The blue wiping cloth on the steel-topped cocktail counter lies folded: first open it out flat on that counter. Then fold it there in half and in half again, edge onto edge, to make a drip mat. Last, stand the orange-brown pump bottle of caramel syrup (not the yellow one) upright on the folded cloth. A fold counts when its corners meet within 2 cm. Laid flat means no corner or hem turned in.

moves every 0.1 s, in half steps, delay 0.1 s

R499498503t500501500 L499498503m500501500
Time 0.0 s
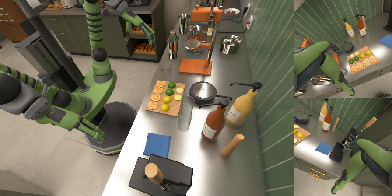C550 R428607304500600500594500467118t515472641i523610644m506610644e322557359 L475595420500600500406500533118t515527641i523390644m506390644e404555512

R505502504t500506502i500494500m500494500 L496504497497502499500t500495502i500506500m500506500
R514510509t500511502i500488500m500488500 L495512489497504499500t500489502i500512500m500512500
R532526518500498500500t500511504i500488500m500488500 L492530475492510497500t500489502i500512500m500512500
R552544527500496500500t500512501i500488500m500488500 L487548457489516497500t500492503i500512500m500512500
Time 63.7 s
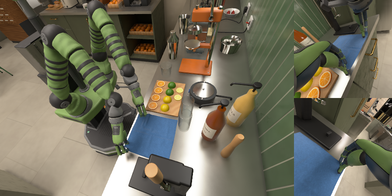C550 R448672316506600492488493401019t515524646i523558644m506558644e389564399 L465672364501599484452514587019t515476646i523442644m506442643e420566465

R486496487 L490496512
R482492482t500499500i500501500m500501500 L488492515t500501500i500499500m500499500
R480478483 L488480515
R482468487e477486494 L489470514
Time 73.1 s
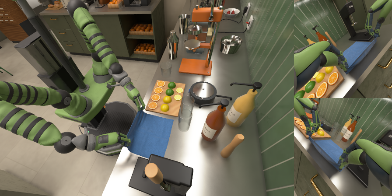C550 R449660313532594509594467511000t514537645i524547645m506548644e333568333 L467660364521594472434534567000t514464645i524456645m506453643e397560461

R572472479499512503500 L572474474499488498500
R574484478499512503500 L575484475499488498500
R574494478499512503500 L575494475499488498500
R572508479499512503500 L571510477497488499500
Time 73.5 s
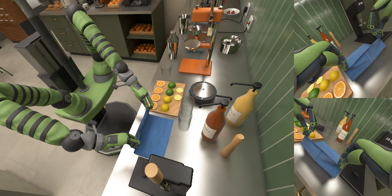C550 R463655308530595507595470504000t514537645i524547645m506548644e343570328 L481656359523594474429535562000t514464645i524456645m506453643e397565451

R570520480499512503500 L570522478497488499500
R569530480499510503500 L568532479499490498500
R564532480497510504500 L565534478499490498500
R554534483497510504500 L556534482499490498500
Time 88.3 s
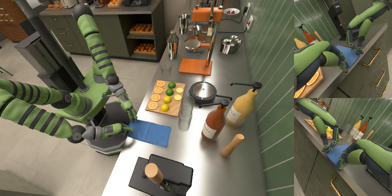C550 R446673332532594515592466518000t514533646i523546645m506550644e338566335 L454673355515594469439534571000t514467646i524455645m506451644e404564455

R510460497 L511462499t501483498i496512494m499506497
R510462497 L510462497
R508470498 L508470498m500505498
R505478502 L507478501
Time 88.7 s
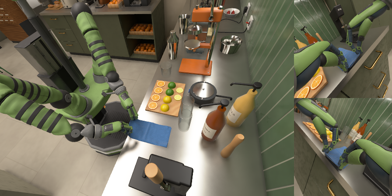C550 R448667332532594515592466518000t514535646i523547645m507549644e339563339 L455667354515594468439534571000t514465646i524456645m506452644e402563457

R503488501
L501492502
Li496511495
hold
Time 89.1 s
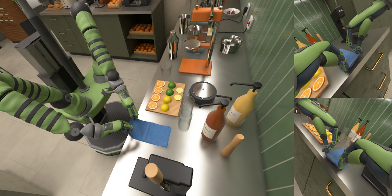C550 R449666332532594515592466518000t514535646i523547645m507549644e339563340 L456666354515594468439534571000t514465646i524456645m506452644e401562458

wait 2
R504492500 L507492501
R514484497 L516484496500498500500
R534468492499502503500 L533468490
R549458486 L546458485503496501500
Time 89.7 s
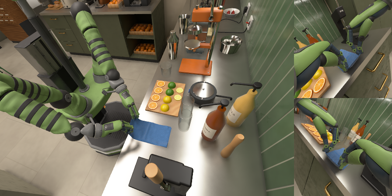C550 R451664331532594515592466517000t514535646i523547645m507549644e339563339 L458664353515594469438534571000t513465646i523456645m506452644e401562457

R562452481499504503500 L561452482502496504500
R570456478499504503500 L570456478502496504500
R576464477500504504500 L575466475502496504500
R582476476500504504500 L579476475504496503500
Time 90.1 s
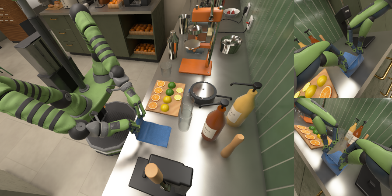C550 R461657327530594514593468516000t514535646i523547645m507549644e341565336 L468657350514594470436532570000t513465646i523456645m506452644e401563455

R582492476500506504500 L581492474504496503500
R582506476 L581504474502496504500
R578520478499506503500 L579520475502496504500
R576530477499504503500 L575532475502496504500
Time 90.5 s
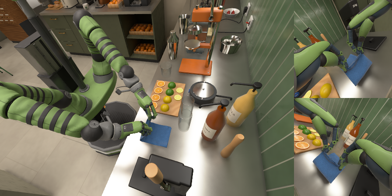C550 R476657322527595514595471513000t514535646i523547645m507549644e353572327 L484657344513595473434529569000t513465646i523456645m506452644e407570446

R569536480499504503500 L568538479501496502500
R561536482499504503500 L558538481501496502500
R547534487 L547534487
R537532490499502503500 L535532489
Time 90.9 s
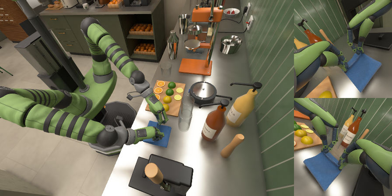C550 R487664318526596514596473511000t514535646i523547644m507549644e364578323 L494664340512596474432527568000t513465646i523456645m506452644e415578439

R529530492 L529530492500498500500
R526528493498502501500 L526528493
R521522496 L522522495
R514514497 L514516497
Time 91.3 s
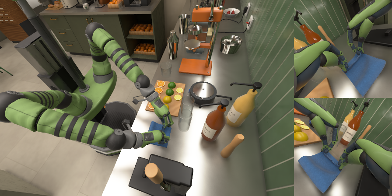C550 R492669316525596513596474510000t514535646i523547644m507549644e369581321 L499668339512596475431526567000t513465646i523456645m506452644e418582437

R506506499500500500500t502509499i499495496m499498498 Lt502491499i499505496m500502498
Rt501498501i500504499m499504500 Lt502502501i500494498m500495499
Rt501490501i500510500m500508500 L499498503501500502500t502510501i500487499m500490500
Rt501488501i500511500m500508500 Lt502513501i499487500m500491500
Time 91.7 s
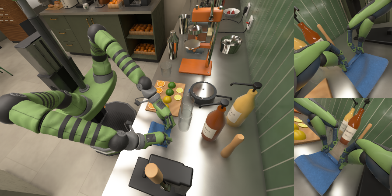C550 R493670316525596513596474510005t515532646i523551644m506553644e371583320 L500670338512596475431526567004t515467646i523450643m506447643e420584436

Rt500490500
Rt500496500i500503500m500502500 Lt500504500i500497500
hold
R497496504 L496496502
R497486504 L496486502
R496470505t500497500i500503500m500503500 L494470505t500503500i500497500m500497500
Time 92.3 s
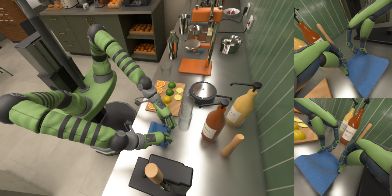C550 R493670316525596513596474510020t515523647i523559644m506559644e371583320 L500670338511596475431525568021t515477647i523441643m506441644e420584436

R491446505t500491500i500508500m500508500 L489446517499498498500t500509500i500492500m500492500
R487428505500500496500t500486500i500513500m500513500 L480426535498498496500
R480422506501500493500t500483499i500516500m500516500 L466416560496496493500
R478424505501500488500t500482498i500517500m500517500 L459416582496494493500
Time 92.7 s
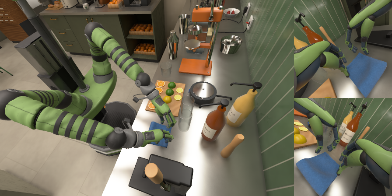C550 R492661316526596513596473510041t515513647i523569644m506569644e367578324 L498661341512596475431527567036t515484647i523434643m506434644e414577441

R476430506501500488500t500482497i500517500m500518500 L451420597495494491500
R476432506503500487500t500483498i500517500m500518500 L452422603497494490500
R476438506503500487500t500485500i500518500m500518500 L453432610497494490500
R478444505502502486500t501487500i500516500m500515500 L459442613498492492500
